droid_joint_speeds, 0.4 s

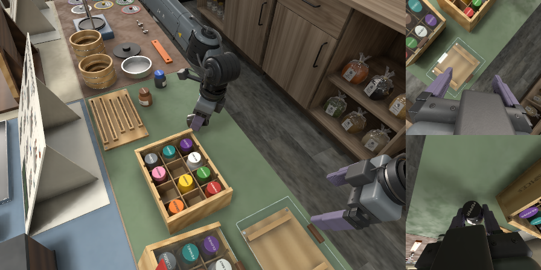R joints -2 22 -64 95 10 -90 -39, 210 -110 849, 1 -29 -96, 100 5 -1, 42. L joints 30 40 -42 79 -80 -16 1, 430 228 969, -11 -41 -91, -97 25 0, 94. Torso joints 653. Base. Camera 711 61 1415, -61 -19 -77, -31 95 1

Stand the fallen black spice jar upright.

[-0.57, -0.12, 0.80, 0.20, -0.17, 0.43, -0.29, 0.60, 0.00, 0.00, 0.00, 0.00, 0.00, 0.00, 0.00, 0.00, 0.000, 0.000, 0.000, 0.000]
